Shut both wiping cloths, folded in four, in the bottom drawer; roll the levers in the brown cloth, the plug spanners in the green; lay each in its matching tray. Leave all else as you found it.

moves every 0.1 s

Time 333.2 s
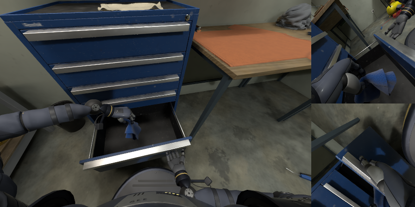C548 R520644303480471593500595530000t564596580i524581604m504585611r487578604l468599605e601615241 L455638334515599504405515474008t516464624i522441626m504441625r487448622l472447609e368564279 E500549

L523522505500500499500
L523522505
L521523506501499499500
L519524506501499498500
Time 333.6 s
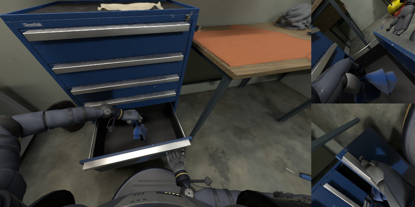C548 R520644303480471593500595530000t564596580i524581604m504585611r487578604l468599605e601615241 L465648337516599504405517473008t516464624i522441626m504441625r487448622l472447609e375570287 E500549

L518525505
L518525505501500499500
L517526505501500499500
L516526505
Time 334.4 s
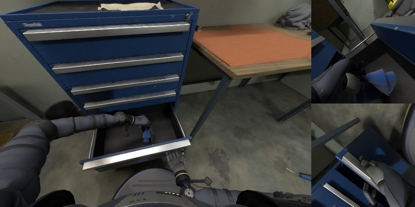C548 R520644303480471593500595530000t564596580i524581604m504585611r487578604l468599605e601615241 L477668340519598505405519474007t516464624i522441626m504441625r487448622l472447609e389586293 E500549

hold
L500501500500500499500
hold
L500500500
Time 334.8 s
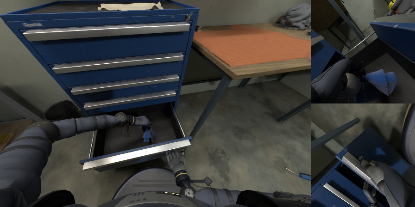C548 R520644303480471593500595530000t564596580i524581604m504585611r487578604l468599605e601615241 L478668340520598505406520474007t516464624i522441626m504441625r487448622l472447609e390588292 E500549

hold
hold
hold
hold
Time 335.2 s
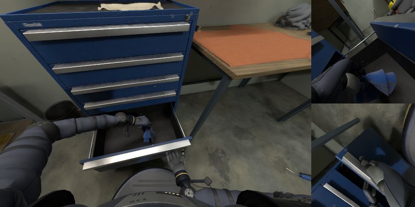C548 R520644303480471593500595530000t564596580i524581604m504585611r487578604l468599605e601615241 L478668340520598505406520474007t516464624i522441626m504441625r487448622l472447609e390588292 E500549

hold
hold
hold
hold
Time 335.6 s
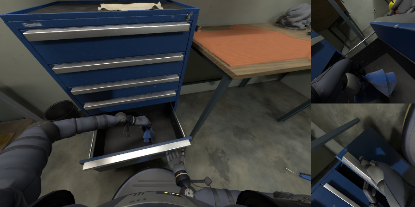C548 R520644303480471593500595530000t564596580i524581604m504585611r487578604l468599605e601615241 L478668340520598505406520474007t516464624i522441626m504441625r487448622l472447609e390588292 E500549

hold
hold
hold
hold
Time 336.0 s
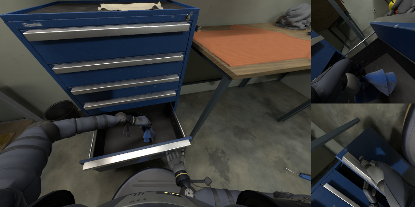C548 R520644303480471593500595530000t564596580i524581604m504585611r487578604l468599605e601615241 L478668340520598505406520474007t516464624i522441626m504441625r487448622l472447609e390588292 E500549

hold
hold
hold
hold
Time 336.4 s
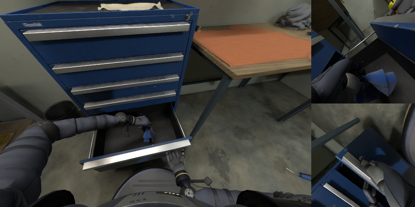C548 R520644303480471593500595530000t564596580i524581604m504585611r487578604l468599605e601615241 L478668340520598505406520474007t516464624i522441626m504441625r487448622l472447609e390588292 E500549

hold
hold
L497502499
L494505499
L491507498
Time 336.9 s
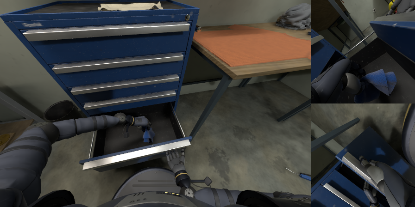C548 R520644303480471593500595530000t564596580i524581604m504585611r487578604l468599605e601615241 L477670340520598505406520474007t516464624i522441626m504441625r487448622l472447609e390588291 E500549

L489508497
L486510497
L485511497
L485511497
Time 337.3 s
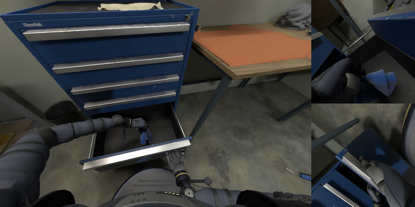C548 R520644303480471593500595530000t564596580i524581604m504585611r487578604l468599605e601615241 L471674339520598505406520474007t516464624i522441626m504441625r487448622l472447609e388591287 E500549

L485511497501500501500
L485512497
L485513496
L485512497
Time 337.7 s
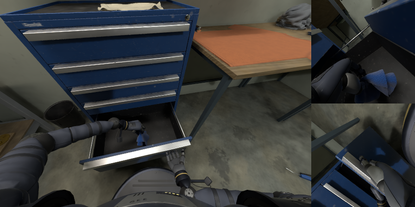C548 R520644303480471593500595530000t564596580i524581604m504585611r487578604l468599605e601615241 L465679337519598506405520474007t516464624i522441626m504441625r487448622l472447609e386594283 E500549

L485512497
L486511497499500501500
L486511497
L486511496
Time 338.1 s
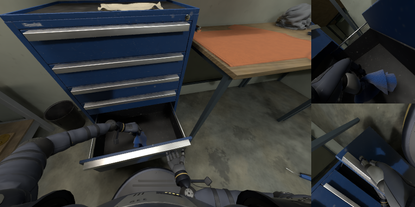C548 R520644303480471593500595530000t564596580i524581604m504585611r487578604l468599605e601615241 L458684336518598505405519474007t516464624i522441626m504441625r487448622l472447609e385597280 E500549

L485512497
L486513497500500501500
L487513498
L487512498500500501500
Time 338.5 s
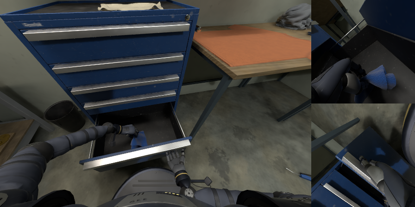C548 R520644303480471593500595530000t564596580i524581604m504585611r487578604l468599605e601615241 L452690335517598505405518474008t516464624i522441626m504441625r487448622l472447609e385599277 E500549

L486513497500500502500
L486514497499500502500
L487515497499500502500
L488515497500500503500
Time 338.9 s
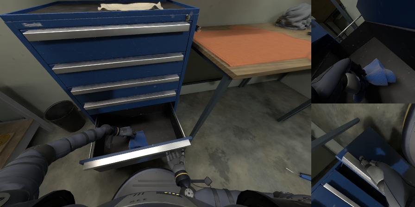C548 R520644302480471593500595530000t564596580i524581604m504585611r487578604l468599605e601615241 L446696334515599504405515474008t516464624i522441626m504441625r487448622l472447609e386602275 E500549

L489515497500500503500
L489514498499500503500
L488514498499500504500
L489513498499500504500
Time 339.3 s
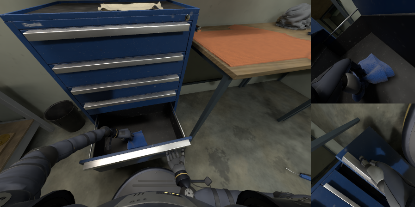C548 R520644303480471593500595530000t564596580i524581604m504585611r487578604l468599605e601615241 L442701333511599503404512473007t516464624i522441626m504441625r487448622l472447609e388604275 E500549

L491512498499500504500
L493509498499500503500
Ri500500499 L494506499499500502500
L497504499
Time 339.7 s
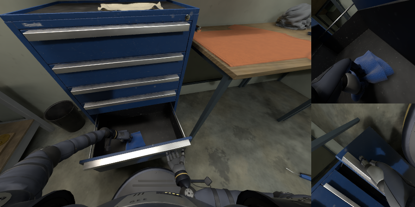C548 R520644303480471593500595530000t564596580i524581604m504585611r487578604l468599605e601615241 L438706332506600502404506473007t516464624i522442626m504441625r487448621l472447609e390605275 E500549

L499501500500500501500
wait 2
Ri500499500
hold
L500500500t501487495i499506497m500501499r500494501l499494501
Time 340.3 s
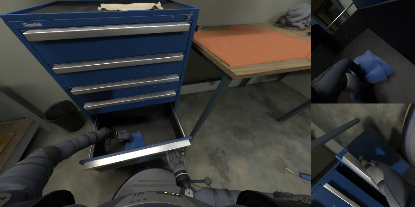C548 R520644303480471593500595530000t564596580i524581604m504585611r487578604l468599605e601615241 L437706332506600502404506473007t516464624i522442626m504441625r487448621l472447609e390605276 E500549

Lt500504499i499493499m500491500r500488501l499485501
Lt499516500i500485500m500485500r500477501l500480500
Lt499518500i500485500m500485500r500482500l501486500
Lt499515500i500489500l501491499
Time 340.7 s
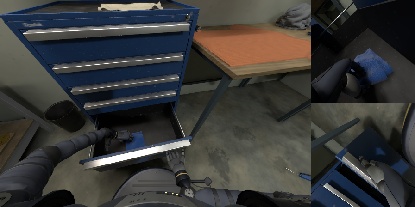C548 R520644303480471593500595530000t564596580i524581604m504585611r487578604l468599605e601615241 L437706332505600502404506473033t515476624i521428626m504428625r487428623l472428610e390605276 E500549

Lt500506500i500496500m500497500l501495499
Lt500501500
Li500501500
hold
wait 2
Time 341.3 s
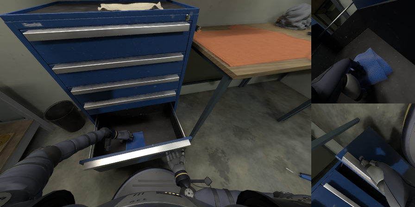C548 R520644303480471593500595530000t564596580i524581604m504585611r487578604l468599605e601615241 L437706332505600502404506473042t515482624i521425625m504425625r487425622l473423609e390605276 E500549

R500503498 L498494500
R500504499 L496488500
R500507500 L495482499
R500509501 L497478498500500499500
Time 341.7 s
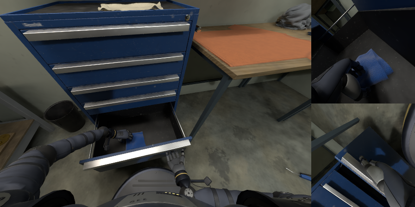C548 R520645303480471593500595530000t564596580i524580604m504585611r487578604l468599605e601615241 L436702332505600502404506473042t515482624i521425625m504425625r487425622l473423609e386602275 E500549

R501509502 L499474499
R501508502r500499500 L501471499
R500509501 L503469499
R500509499 L503469498
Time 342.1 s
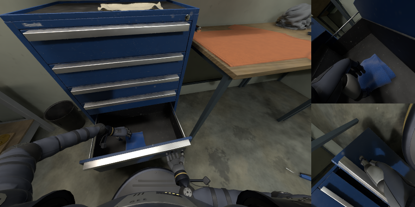C548 R520649303480471594500596529000t564596580i524580604m504585611r487577604l468599605e600615241 L436690331506600502404506473042t515482624i521425625m504425625r487425622l473423609e378593275 E500549

R500509498 L504469499
R501508497 L503469499
R502505495 L502469498500500500500
R503502492 L501468497
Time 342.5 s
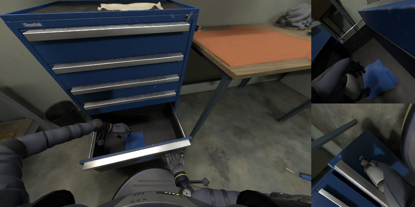C548 R520652302479471594500596529000t564596580i524580604m504585611r487577604l468599605e599616240 L438676330506600502404506473042t515482624i521425625m504425625r487425622l473423609e373584274 E500549

R503500491 L500468496500499499500
R503500491 L499468496500498499500
R504500492 L498469495500497499500
R504500492 L497469495500497499500
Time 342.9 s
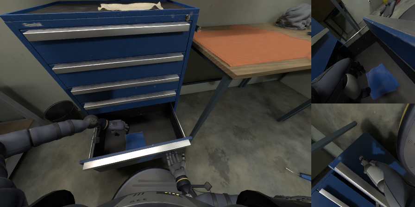C548 R522653298479471594500596529000t564596580i524580604m504585611r487577604l468599605e601615238 L437662329507600503405507471042t515482624i521425625m504425625r487425622l473423609e367575271 E500549

R504499492 L496470495500498499500
R504499491 L495471494500498499500
R504500491 L494471493500498499500
R504500491 L492471493500498499500
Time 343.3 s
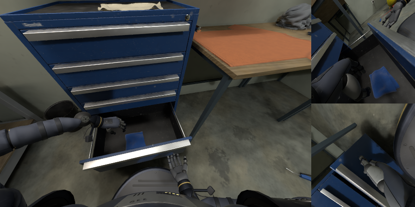C548 R523653295479471594500596529000t564596580i524580604m504585611r487577604l468599605e602614236 L435650326508600504406509467042t515482624i521425625m504425625r487425622l473423609e362568265 E500549

R503500492 L492474493500498499500
R503500493 L494478493500498499500
R503500494 L495481495
R502499496 L496485496500499499500
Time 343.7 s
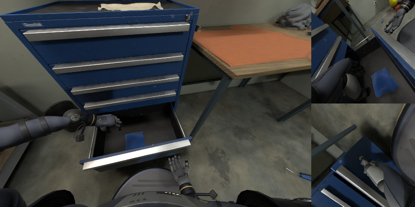C548 R525653291479471594500596529000t564596580i524580604m504585611r487577604l468599605e603613234 L432639323509600504407510465042t515482624i521425625m504425625r487425622l473423609e359563259 E500549

R501499498 L497492497
L499498499
hold
hold
hold
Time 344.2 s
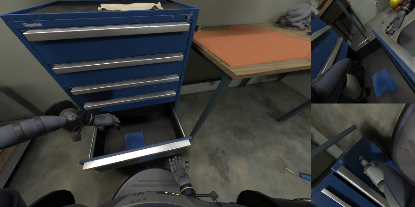C548 R525652291479471594500596529000t564596580i524580604m504585611r487577604l468599605e604613234 L432637323510599504407511464042t515482624i521425625m504425625r487425622l473423609e358562257 E500549

R500498500 L500498500
R500494500e501494503 L500494500e500494501
R500490500e500489503 L500490500e500489501
R500486500e500485502 L500486500e500485501
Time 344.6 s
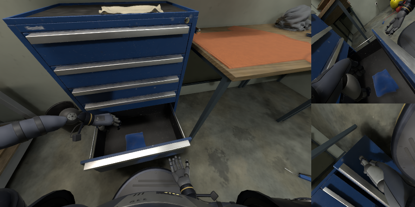C548 R525652291479471594500596529000t564596580i524580604m504585611r487577604l468599605e604613235 L432637323510599504407510464042t515482624i521425625m504425625r487425622l473423609e358562257 E500549

R500483500e500482500 L500483500e500482501
R500479500e501479500 L500478500e500479500
R500475500e501478500 L500475500e500478499
R500473500e502477500 L500473500e499478499
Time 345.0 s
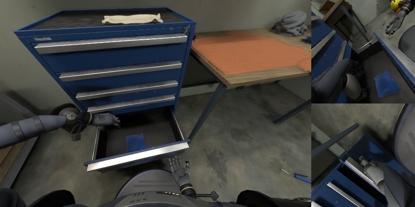C548 R525651291479471594500596529000t564596580i524580604m504585611r487577604l468599605e604614235 L432636323510599504407511464042t515482624i521425625m504425625r487425622l473423609e358562257 E500549

R500477500e501478500 L500476500e500478500
R500479500e500479500 L500478500e500479500
R500479500e500479500 L500479500e500479500
R500478500e501478500 L500479500e500479500
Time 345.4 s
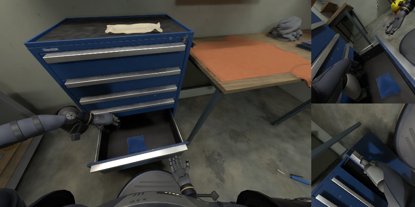C548 R525650291479471594500596529000t564596580i524580604m504585611r487577604l468599605e604613235 L432635323510599504407510464042t515482624i521425625m504425625r487425622l473423609e358562257 E500549

R500478500e500478500 L500479500e500479501
R500480500e500479500 L500480500e500479501
R500479500e500479500 L500479500e500479501
R500479500e500479500 L500479500e500479501
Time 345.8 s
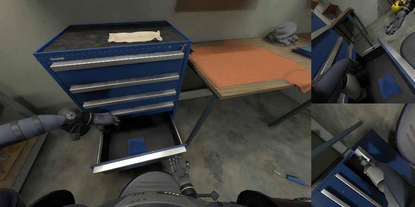C548 R525650291479471594500596529000t564596580i524580604m504585611r487577604l468599605e604613235 L432635323510599504407511464042t515482624i521425625m504425625r487425622l473423609e358562257 E500549

R500479500e500479500 L500479500e500479500
R500480500e500479500 L500480500e500480500
R500478500e500479500 L500479500e500479500
R500479500e500479500 L500479500e500479500
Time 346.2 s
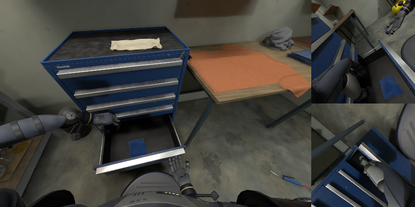C548 R525650291479471594500596529000t564596580i524580604m504585611r487577604l468599605e604613235 L432636323510599504407511464042t515482624i521425625m504425625r487425622l473423609e358562257 E500549

R500479500e500479500 L500478500e500479500
R500480500e500479500 L500479499e500479500
R500479500e500479500 L500479500e500479500
R500478500e500479500 L500479500e500479501
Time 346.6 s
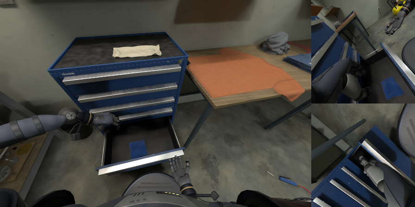C548 R525650291479471594500596529000t564596580i524580604m504585611r487577604l468599605e604613235 L431636323510599504407510464042t515482624i521425625m504425625r487425622l473423609e358562257 E500549

R500480500e500479500 L500480500e500480501
R500479500e500479500 L500479500e500479500
R500479500e500479500 L500479500e500479501
R500479500e500479500 L500479500e500479500
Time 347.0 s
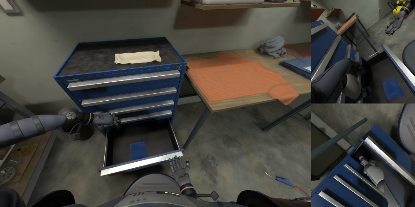C548 R525651291479471594500596529000t564596580i524580604m504585611r487577604l468599605e604613235 L431636323510599504407510464042t515482624i521425625m504425625r487425622l473423609e358562257 E500549

R500480500e500479500 L500479500e500480500
R500479500e500479500 L500479500e500479500
R500479500e500479500 L500480500e500479501
R500479500e500479500 L501479500e500479501
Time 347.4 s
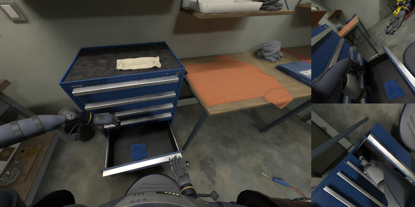C548 R525651291479471594500596529000t564596580i524580604m504585611r487577604l468599605e604613235 L431636323510599504407510464042t515482624i521425625m504425625r487425622l473423609e358562257 E500549

R500481500e500479500 L501481500e500480501
R500484499e499480500 L500484500e501481502
R500488499e499484500 L499488500e501485501
R500493500e500491500 L500492500e500491500
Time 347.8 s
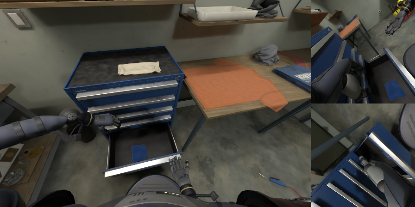C548 R525653291479471594500596529000t564596580i524580604m504585611r487577604l468599605e604613235 L432638323510599504407511464042t515482624i521425625m504425625r487425622l473423609e358562258 E500549

hold
hold
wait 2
R500499500 B500500497
B500500486
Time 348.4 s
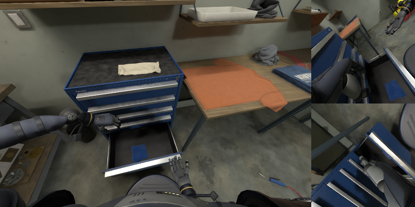C548 R525652291479471594500596529000t564596580i524580604m504585611r487577604l468599605e604613235 L432637323510599504407511464042t515482624i521425625m504425625r487425622l473423609e358561258 E500549

B500500470
B500500454
R501500500 B500500442
L502500500 B500500434
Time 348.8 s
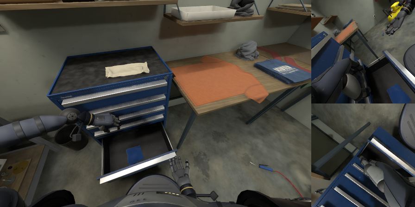C548 R525652291480471594500596529000t564596580i524580604m504585611r487577604l468599605e604613235 L432637323510599504407511464042t515482624i521425625m504425625r487425622l473423609e358561258 E500549

B500500430
B499500431
L500499500 B499500436
B500500444
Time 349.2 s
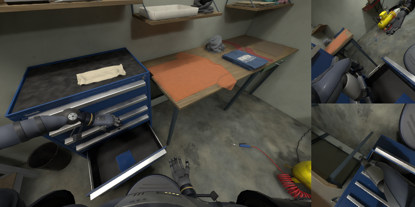C548 R525652291479471594500596529000t564596580i524580604m504585611r487577604l468599605e604613232 L432637323510599504407510464042t515482624i521425625m504425625r487425622l473423609e359562261 E500549

B500500456
L499500500 B500500472
hold
L498500499
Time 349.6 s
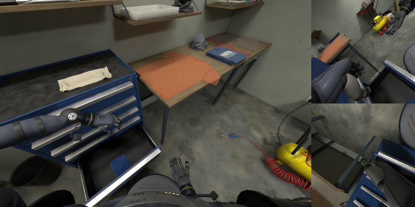C548 R525652291479471594500596529000t564596580i524580604m504585611r487577604l468599605e603613235 L432637323509599504407510464042t515482624i521425625m504425625r487425622l473423609e358561258 E500549

hold
hold
hold
hold
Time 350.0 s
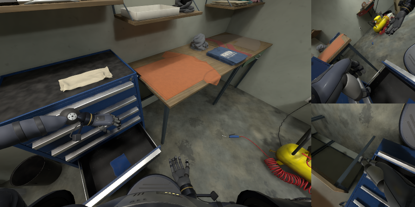C548 R525652291479471594500596529000t564596580i524580604m504585611r487577604l468599605e604613235 L432637323510599504407510464042t515482624i521425625m504425625r487425622l473423609e358561258 E500549

R500497500 L500497500
R500492500e500492500 L500492500e500492500
R500487500e500486500 L500487500e500486500
R500483500e500481500 L500482500e500482500
